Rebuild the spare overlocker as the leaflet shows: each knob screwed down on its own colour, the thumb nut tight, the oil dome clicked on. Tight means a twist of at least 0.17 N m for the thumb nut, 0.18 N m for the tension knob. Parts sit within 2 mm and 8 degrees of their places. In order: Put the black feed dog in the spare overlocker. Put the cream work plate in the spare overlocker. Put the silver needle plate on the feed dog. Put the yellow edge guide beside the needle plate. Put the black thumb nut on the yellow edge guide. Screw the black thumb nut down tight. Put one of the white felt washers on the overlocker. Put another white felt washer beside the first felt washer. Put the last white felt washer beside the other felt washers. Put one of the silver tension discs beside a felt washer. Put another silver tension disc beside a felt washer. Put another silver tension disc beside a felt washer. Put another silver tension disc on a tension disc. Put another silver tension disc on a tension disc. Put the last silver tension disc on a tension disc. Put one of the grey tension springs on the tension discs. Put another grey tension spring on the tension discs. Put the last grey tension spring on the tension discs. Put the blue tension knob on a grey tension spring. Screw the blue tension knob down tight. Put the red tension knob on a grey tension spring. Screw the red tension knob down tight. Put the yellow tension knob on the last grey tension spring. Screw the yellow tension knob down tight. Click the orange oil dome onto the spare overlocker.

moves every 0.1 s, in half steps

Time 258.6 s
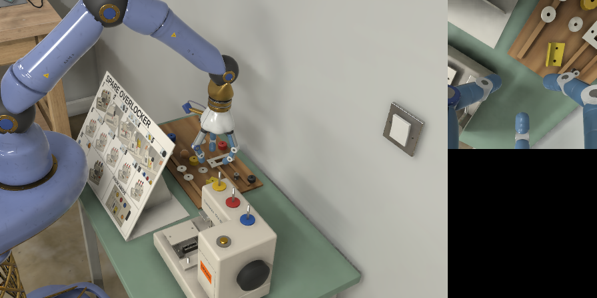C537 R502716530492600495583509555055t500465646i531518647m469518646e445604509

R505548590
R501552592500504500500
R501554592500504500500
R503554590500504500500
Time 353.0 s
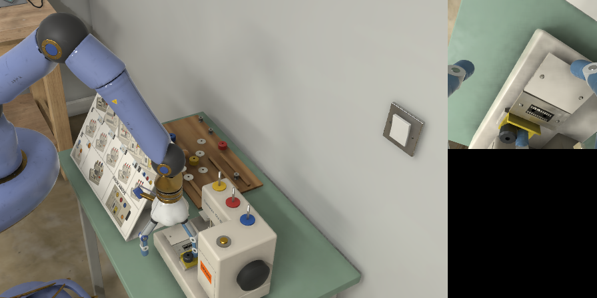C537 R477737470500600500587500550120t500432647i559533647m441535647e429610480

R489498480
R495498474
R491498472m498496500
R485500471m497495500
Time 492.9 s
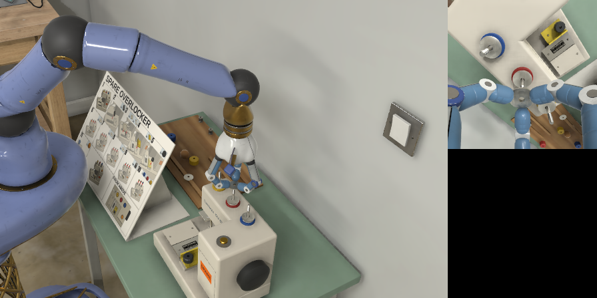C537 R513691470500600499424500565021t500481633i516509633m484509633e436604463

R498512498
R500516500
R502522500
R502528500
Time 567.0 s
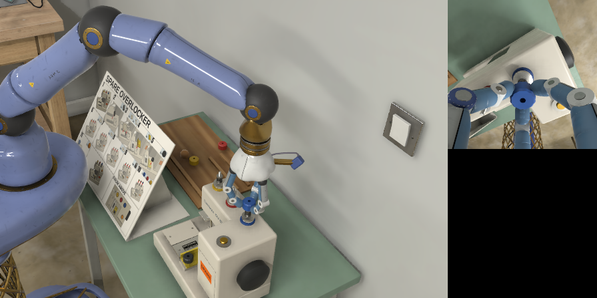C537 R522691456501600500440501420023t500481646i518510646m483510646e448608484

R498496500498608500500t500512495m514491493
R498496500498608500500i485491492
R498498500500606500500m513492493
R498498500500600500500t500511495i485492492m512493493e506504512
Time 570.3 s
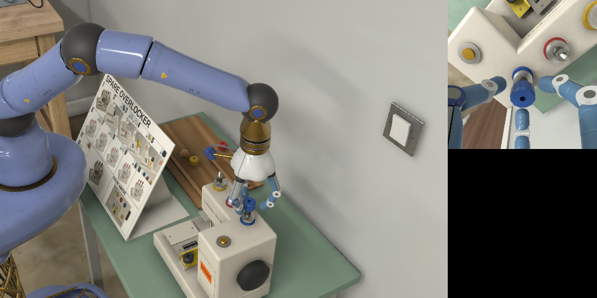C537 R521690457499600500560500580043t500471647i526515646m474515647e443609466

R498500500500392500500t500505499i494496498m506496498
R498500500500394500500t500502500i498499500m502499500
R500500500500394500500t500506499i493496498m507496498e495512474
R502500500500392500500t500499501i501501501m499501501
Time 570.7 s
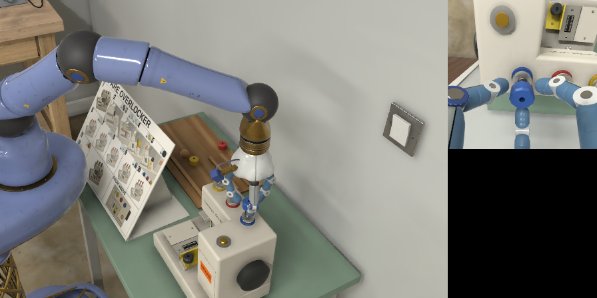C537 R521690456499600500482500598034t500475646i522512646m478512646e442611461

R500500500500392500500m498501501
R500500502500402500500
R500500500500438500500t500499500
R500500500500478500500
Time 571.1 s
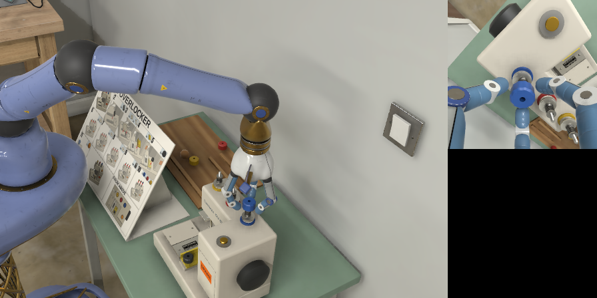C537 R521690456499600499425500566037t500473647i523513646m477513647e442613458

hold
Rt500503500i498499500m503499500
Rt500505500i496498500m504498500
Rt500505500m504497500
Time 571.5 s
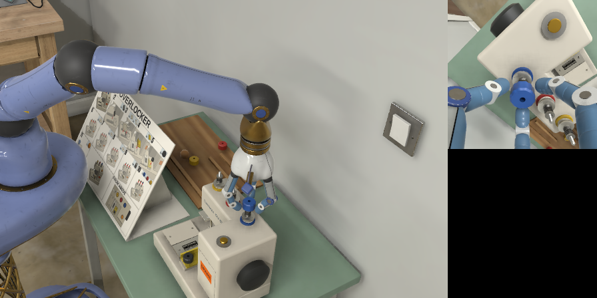C537 R521690456499600499424500565033t500476647i521512647m479512647e442613458

Rt500505500i496498500m504497500
Rt500504499i496498499m504498499
Rt500512495i486491493m515492493
Rt500519490i477486486m523487486
hold
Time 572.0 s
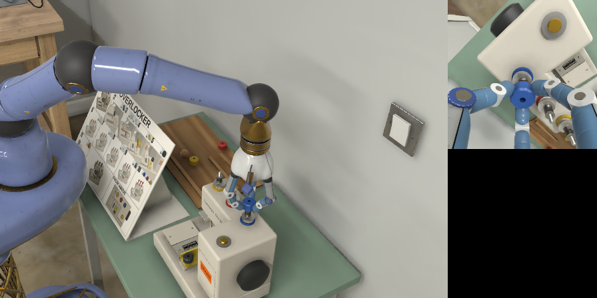C537 R521691456499600499424500565022t500482646i517509646m483509646e442613458

Rt500515492i480489488m520489488
Rt500514493i481490489m519490489
Rm518490490
R500498500500508500500i481491490
R498498500500546500500t500514494
R498498500500586500500
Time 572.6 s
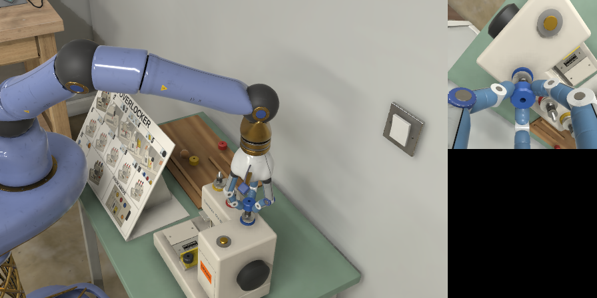C537 R521691456499600499429500570022t500482646i517510646m483509646e442613459

R500498500500604500500
R500498500500606500500e501490516
R500498502500608500500t500512494i483491491m517491491
R500498502500608500500i483492491m516491491
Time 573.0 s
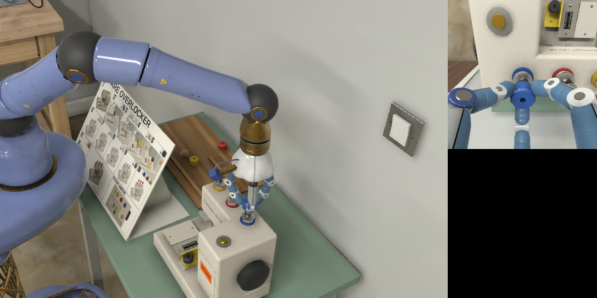C537 R521691456499600500509500600022t500481646i517509646m483509646e443610463

R500498502500608500500t500511495i484493492m515492492
R500496502500608500500
R500496502500606500500
R500498502500606500500
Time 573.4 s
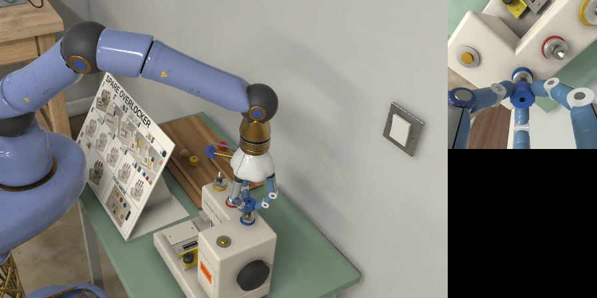C537 R521691457499600501579500561023t500481646i517509646m483509646e443608468

R498496500500608500500e503496516
R498496500500608500500
R500496502500608500500
R500496502500608500500
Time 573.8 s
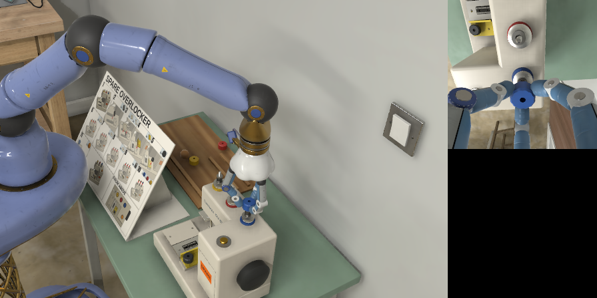C537 R522691457500600501599500483023t500481646i517510646m483509646e444608473

R500496502500608500500
R500496500500606500500
R500496500500606500500
R498496500500608500500m515492492e501498516
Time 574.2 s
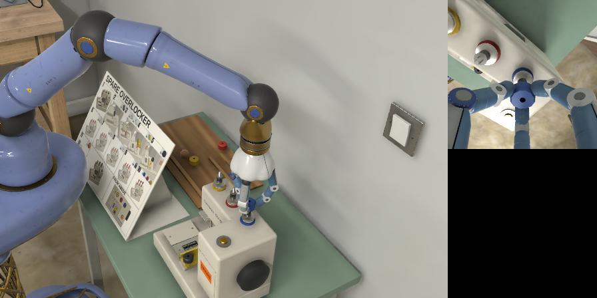C537 R522691457500600501555501417023t500481646i517510646m483509646e446607477

R500496500500608500500
R500496500500608500500
R500496500498606500500i485493492
R500496500498608500500
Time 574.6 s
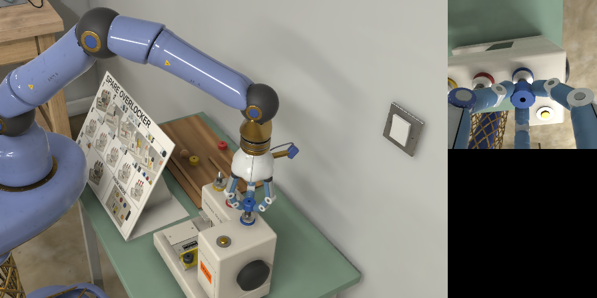C537 R522691456501600500476501403023t500481646i517510646m483509646e447608482

R500496500500608500500
R500496500500606500500
R500496500500606500500e503500516
R498496502500608500500
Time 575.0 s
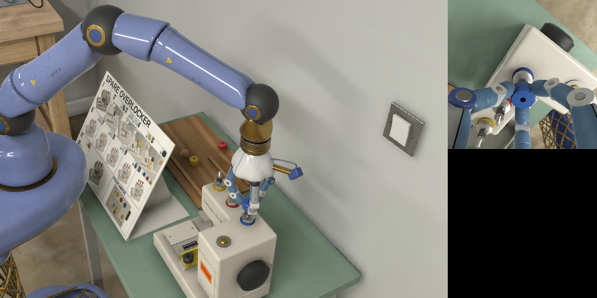C537 R522691456501600500413501451023t500482646i517510646m483510646e449608486

R498496502498608500500
R498496502498600500500
R498496502500562500500t500510495i484494492m514492492
hold
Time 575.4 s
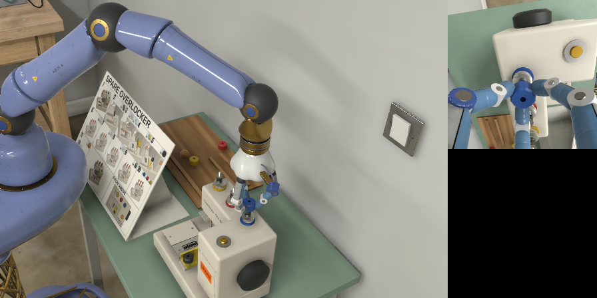C537 R522691456501600499401501517023t500481646i518510646m483510646e450609490

hold
R498496502500500500500
Rt500512495i482494492m515491492
Rt500509496i486495494m512493494
Rt500503499i495498498m504498498
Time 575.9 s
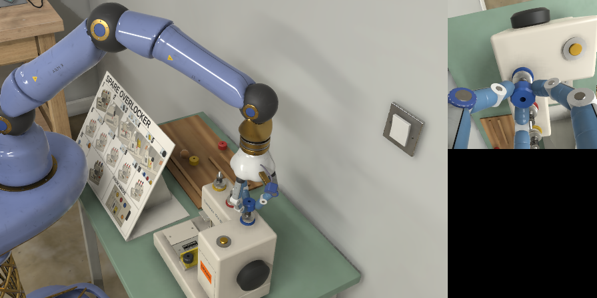C537 R522691456501600499402501518023t500481646i518510646m483509646e450609490

R498496502500494500500t500499500i501500500m500501500
R500496500500456500500t500499500i501501500m499501500
R500498500500414500500t500499500i501501500m499501500
R498500498500394500500t500498500i502501500m498501500
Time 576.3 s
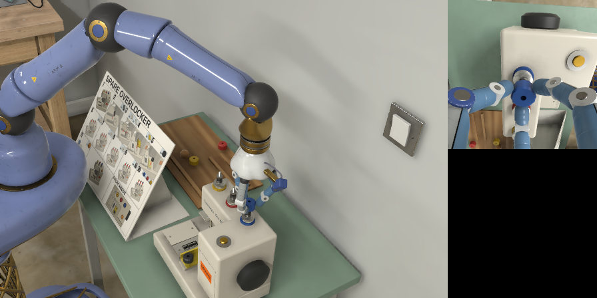C537 R522690456501600499401501485027t500479647i519511647m481510646e449608488

R498500500500392500500t500494500i505502500m495503500
R500500500500392500500t500492500i507504500m493504500e493496474
R500500498500392500500i505503500
R500498498500392500500
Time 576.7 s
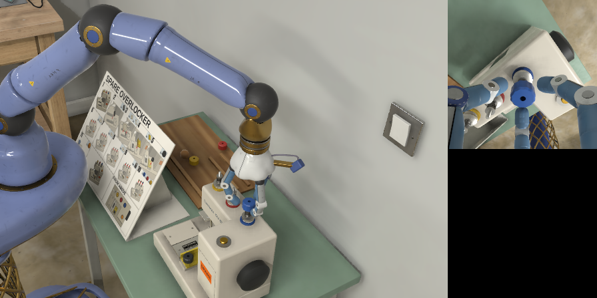C537 R522690456501600500444500417041t500472647i525514647m475514646e448607483

R498498498500392500500m499501500
R498500500500394500500t500499500
R500500500500392500500
R500500502500394500500
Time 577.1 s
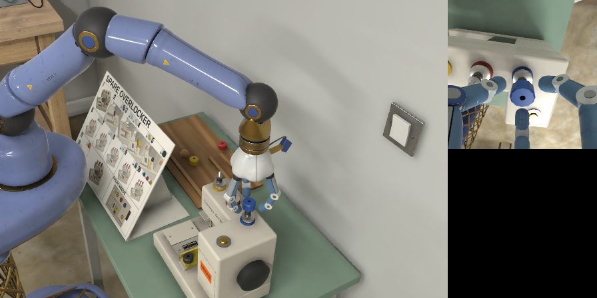C537 R522690456501600500523500403043t500470647i526515647m474514646e446607479

R500500502500394500500e493502474
R500500500500392500500
R500498498500392500500
R500498500500394500500
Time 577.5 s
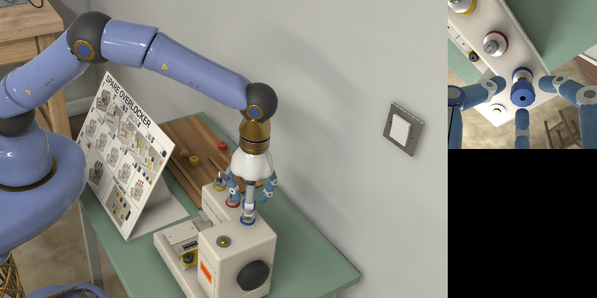C537 R522690457501600501587500451043t500470647i526515647m475514646e445607474

R500500500500394500500
R500502500500392502500
R500500500500392500500
R500500500500392500500
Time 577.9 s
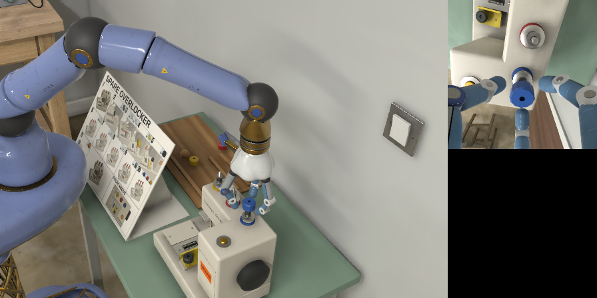C537 R522690457500600501595500530043t500470647i526515647m475514646e444608470

R500500500500394500500e495508474
R500500500500394500500
R500500500500392500500t500503500i497499500m502499500
R500500502500394500500t500504499i495498499m504498499
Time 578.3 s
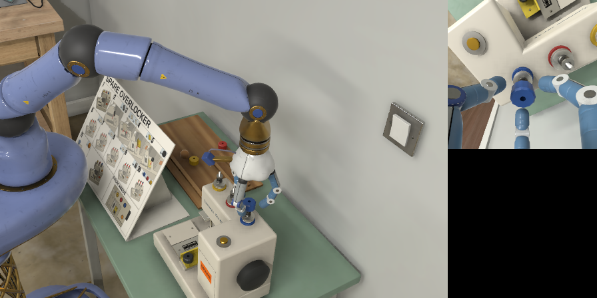C537 R521690457499600500542500591043t500471647i526515647m475514646e443609465

R500500502500394500500t500511496i486492495m513492495
R500500500500392500500t500502499i497498499m502499499
R500500500500392500500t500498501i503501501m497502501
R500500500500392500500i507503502m494504503e495512474
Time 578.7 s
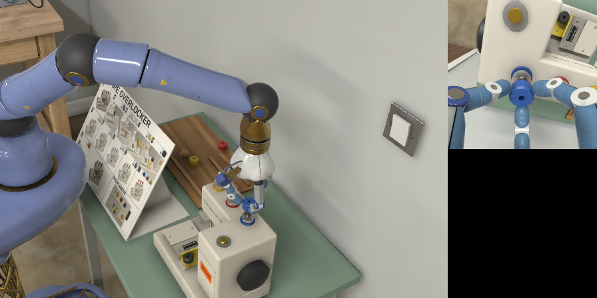C537 R521690457499600500463500593031t500475645i520512645m480511645e442611461

R500500500500400500500i504502502
R498498500500438500500m499501501
hold
R500500500500498498500
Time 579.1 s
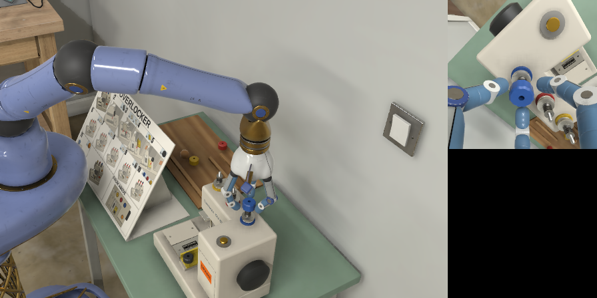C537 R521690456499600499424500565038t500473646i524514647m476514647e442613458

Rt500502501i497498500m503498500
Rt500504501i495497500m504497500
Rt500505500i495497500m505497500
Rt500506500i495497500m505497500
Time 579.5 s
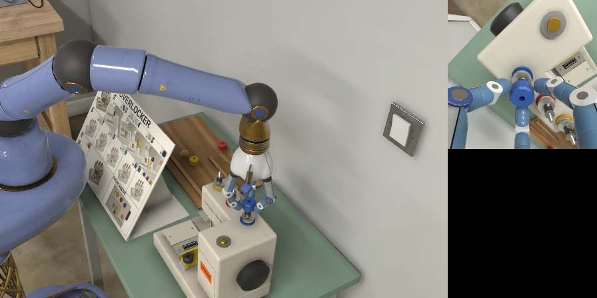C537 R521690456500600499424501565030t500477647i520511647m480512647e441613457

Rt500505498i494497498m505497498
Rt500511495i486492493m513492493
Rt500517492i479488487m520488488
Rt500515493i482490489m518490490
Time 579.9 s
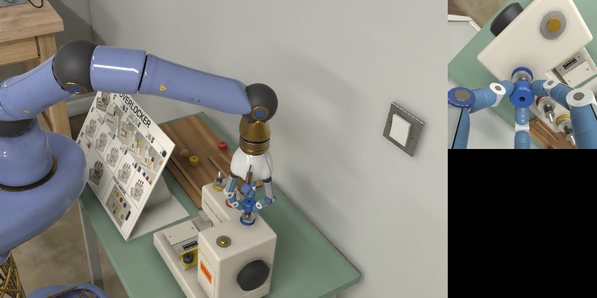C537 R521691456500600499424500565022t500481646i517509646m483509646e441613457

hold
hold
R500498500500546500500
R500498500500590500500
R500498500500606500500
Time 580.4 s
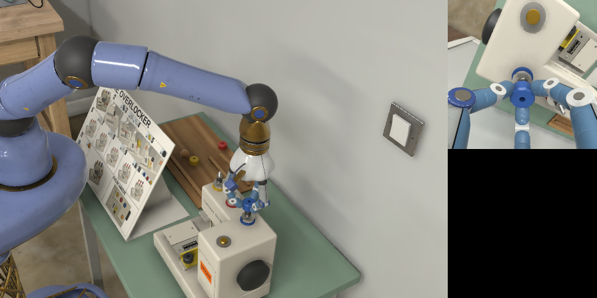C537 R521691456500600499459500591022t500481646i517509646m483510646e442612459

R500498500500608500500
R500498500500608502500
R500498500500606502500e503496516
R500498500500608500500
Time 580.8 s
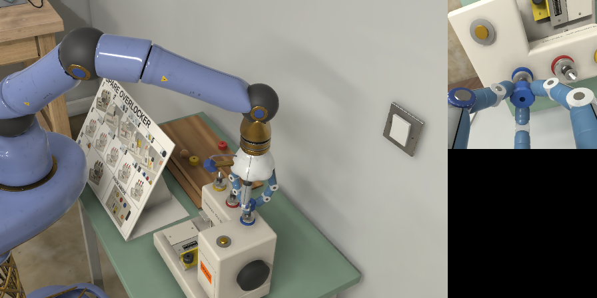C537 R521691457499600500539500592022t500481646i517509646m483510646e443610464

R500498500500608500500
R500498500500606500500
R500498500500606500500
R500498500500608500500
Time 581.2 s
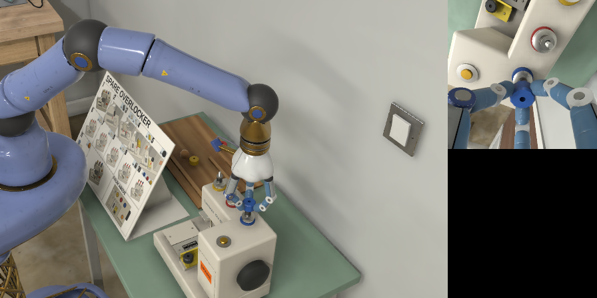C537 R522691457499600501594500534022t500481646i517509646m483510646e444608469

R500498500500608500500
R500498500500608500500i481491490
R500498500500608500500e501498516
R500498500500608500500
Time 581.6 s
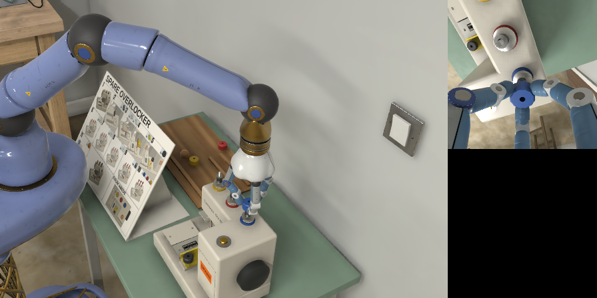C537 R522691457500600501589501454022t500481646i517509646m483510646e445608473

R500498500500608500500
R500498500500606500500
R500496500500608500500
R500496500500608500500
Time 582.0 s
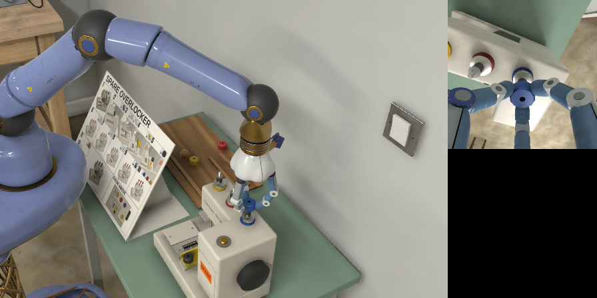C537 R522691456501600501527501404022t500481646i517509646m483510646e446607478

R500496502498608500500
R500496502498608500500
R500498502500608500500e503500516
R500498502500606500500
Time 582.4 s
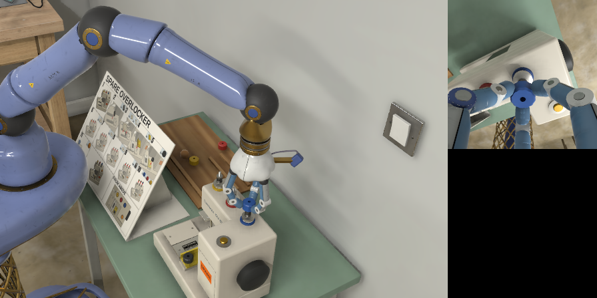C537 R522691456501600500447501415022t500481646i517509646m483510646e448608483

R500496500500608500500t500512494i481492490m516490491
R500496500500608500500
R498498500500606500500
R498498500498606500500
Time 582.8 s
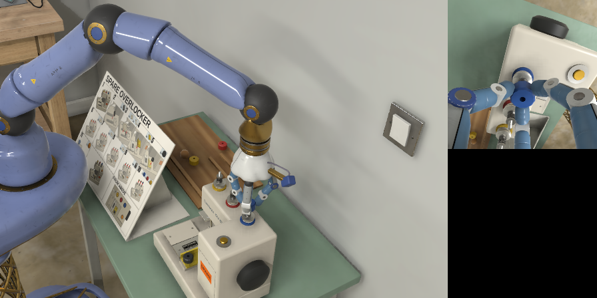C537 R522691456501600500402501480022t500481646i517510646m483509646e449608487

R498498500498600500500
R498496500500562500500
R498496500500522500500
hold
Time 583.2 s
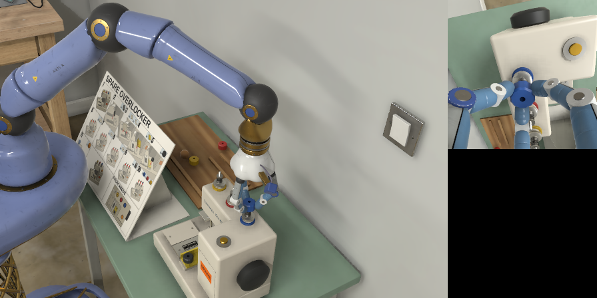C537 R521691456501600499402501518022t500481646i517510646m483509646e450609490

hold
R498496500500500500500t500510495i486494493m513493493
R500496500500494500500t500503499i495498498m505498498
R500496500500456500500t500499500i501500500m499500500
R500496500500414500500t500499500i501500500m499501500e493494476
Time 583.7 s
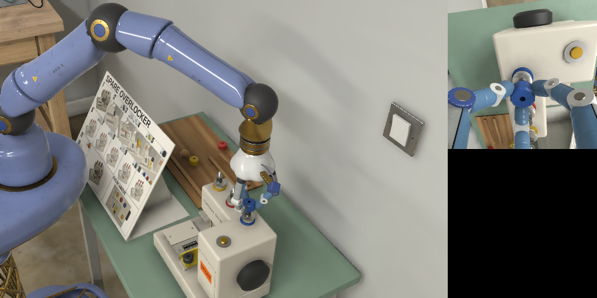C537 R522691456501600499400501505025t500480646i518510646m482510646e450609490

R500498500500394500500t500498500i502500500m499501500
R500500500500392500500t500498500i502501500m499501500
R500502500500394500500t500495500i505503500m496503500
R500500500500394500500t500493500i506504500m494504500
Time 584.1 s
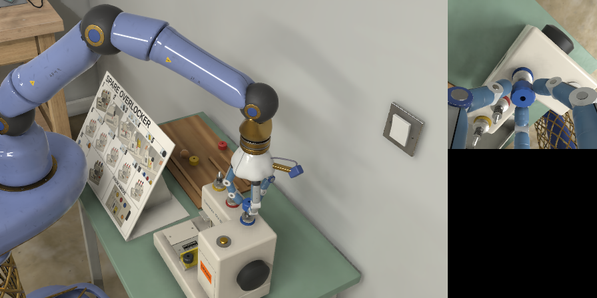C537 R522690456501600499428500431031t500477646i520512647m480511646e448608485

R500500500500392500500t500494500
R500500500500392500500i503502500
R500500500500392500500t500498500m498501500
R500498500500392500500
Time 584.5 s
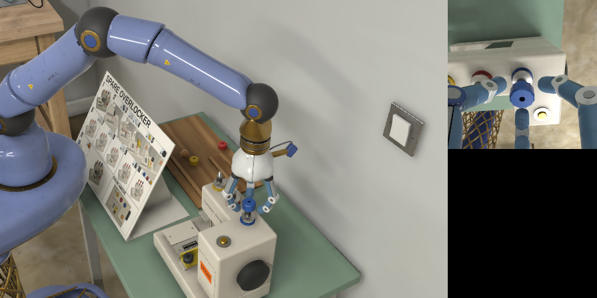C537 R522691456501600500502500400042t500471646i525515647m475514646e447607480

R498498500500394500500e493500474
R498500500500394500500
R498500500500394500500
R500500500500394502500
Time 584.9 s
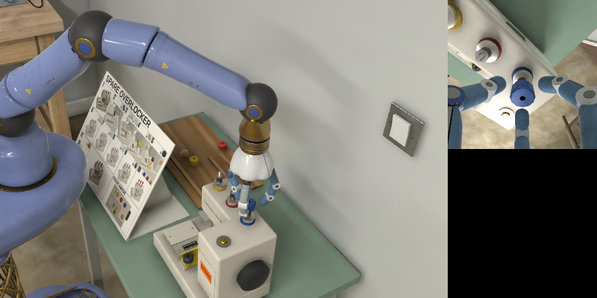C537 R522690457501600501575500434043t500470646i525515647m474515646e445607476

R500500500500394502500
R500500500500394500500
R500500500500392500500
R502500500500392500500e495506472
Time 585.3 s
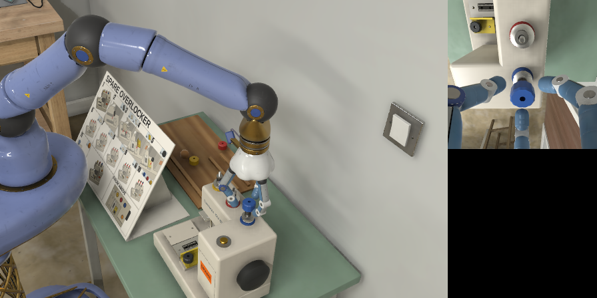C537 R522690457500600500600500509043t500470646i525515647m474515646e444608472

R502500500502392500500
R498500500500392500500
R498498500500392500500
R500498500500394500500t500502500i498499500m502499500
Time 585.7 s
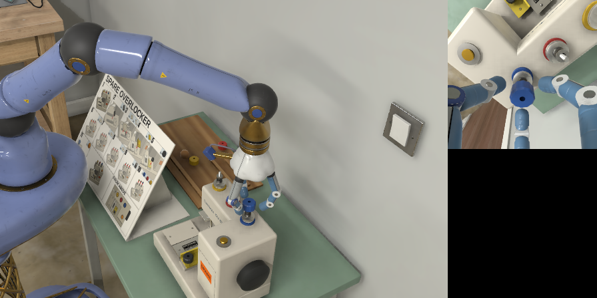C537 R521690457499600501560500580043t500470646i525515647m474515646e443609466

R500500500500394500500t500503499i496497499m504498499
R500500500500392500500t500511496i486491494m514492494
R500500500500392500500t500501500i498499500m502500500
R500500500500394500500t500507498i491495496m509495497e497512476
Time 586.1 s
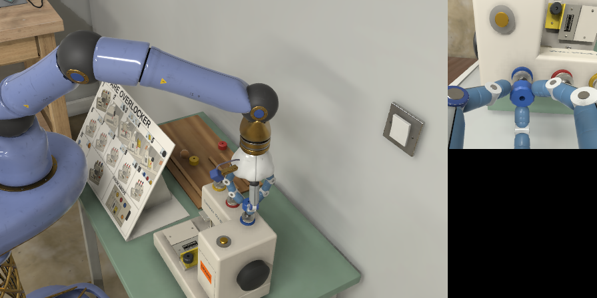C537 R521690456499600500483500598027t500477644i518511644m482510644e442611462

R500500500500394500500t500496502i506503502m495504503
R500500498500400500500t500497502
R500498500500438498500t500495502i508503503m493504503
R500498502500478498500t500498501i503501501m497501501
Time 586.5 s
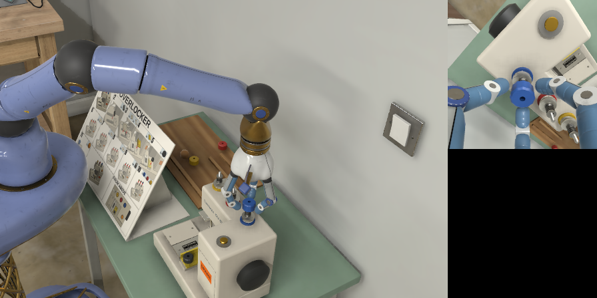C537 R521690456500600499425500567037t500474646i523513646m477513647e442613458

hold
R500500500t500503500i497499500m503498500
Rt500505500i495498500m505497500
Rt500505500m505497500
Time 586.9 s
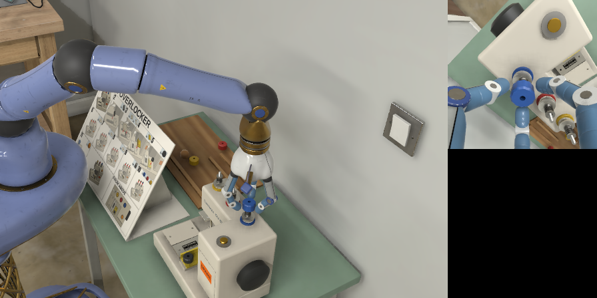C537 R521690456500600499424501565034t500476647i522513647m478512647e441613458

Rt500505500i496497500m505497500
Rt500501499i499499499m502499499
Rt500507497i491494496m510494495
Rt500512494i485491492m516491491
Rt500511495m515492492
Rt500514494i482490490m519490489
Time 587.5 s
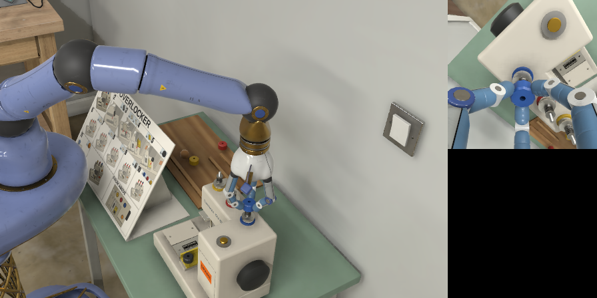C537 R521690456500600499424500566022t500482645i517509645m483509646e441613458

hold
Ri482490490
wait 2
R498498500500542500500t500512494i483491491m518490490
R498498500500586500500
R498498502500602502500
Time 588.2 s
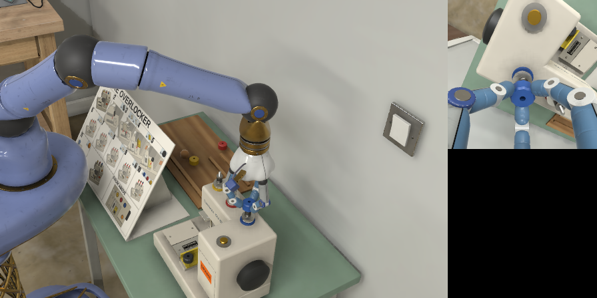C537 R521690456500600499458500591022t500481645i517509645m483509646e442612460

R498498502500604502500t500515493i480490489m521489488e503494516
R498498502500602500500t500517492i478489487m523488486
R498498502500602500500t500518491i477489486m524487485
R498498502500602500500
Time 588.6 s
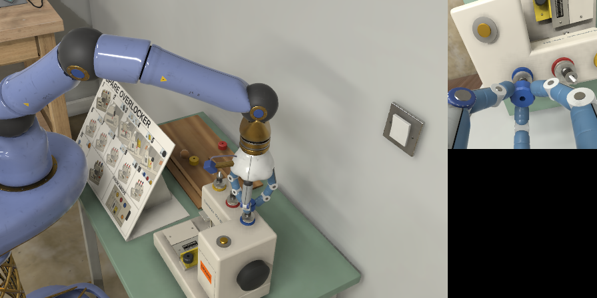C537 R521690457499600500534500594022t500482645i517509645m483509646e443610464

R500498502500602500500t500517492i478489487m524488486
R500498502500602500500m523488486
R500498502500602500500
R500498502500600500500
